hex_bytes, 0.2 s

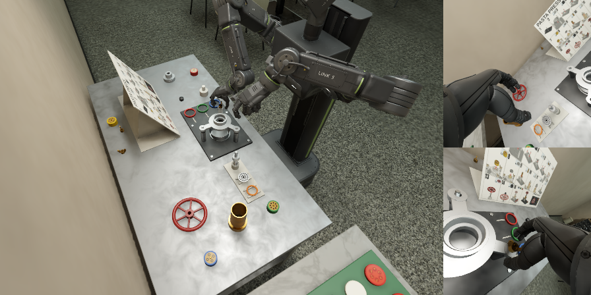R -7 804 846, 0 100 0, -91 0 41, 46, tips 13 10 104, 20 69 106, 5 69 105, -8 34 55, -18 33 50. L 83 580 579, 0 100 0, 95 0 31, 50, tips 13 -8 105, 20 -71 105, 5 -71 105, -8 -34 56, -18 -33 51. Base. Camera 916, 0 80 60, 100 0 0

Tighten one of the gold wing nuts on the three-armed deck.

7FF7F97F58067F83876CA800800800800800800800800800800800800800800800800800800800800800614800800800800800800800800800800800800800800800800800800
